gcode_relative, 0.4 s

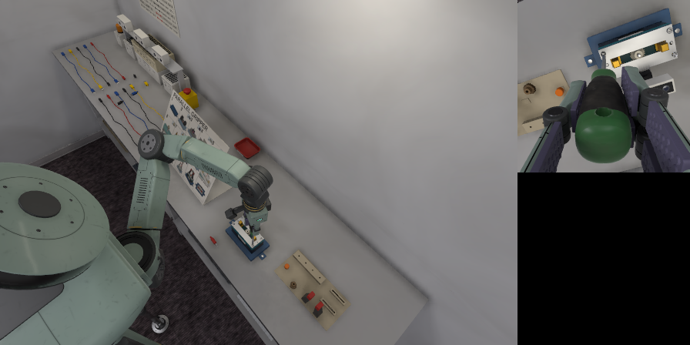R 548 -141 229, 0 0 -100, 44 90 0, 30. Base. Camera 232 -424 1094, 45 39 -81, 68 -73 3

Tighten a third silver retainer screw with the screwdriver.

G91 G1 X-0.1 Y0.0 Z-0.9 A0.1 B-0.1 C45.6 S0.3
